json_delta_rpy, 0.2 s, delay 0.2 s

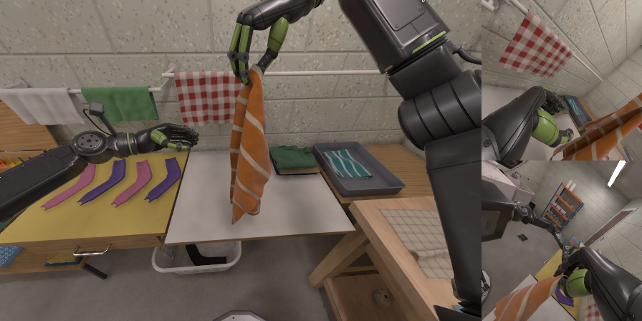R 446 -16 519, -7 23 -97, -31 92 24, 0, tips 14 45 121, 22 55 125, 4 56 124, -12 52 122, -27 54 109. L 499 147 341, -16 -96 -21, -99 16 0, 43, tips 15 -18 125, 21 -75 125, 4 -75 125, -13 -76 122, -27 -78 110. Base. Head 0 40. Camera 109 2 599, 76 0 -65, 0 -100 0

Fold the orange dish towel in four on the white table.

{}
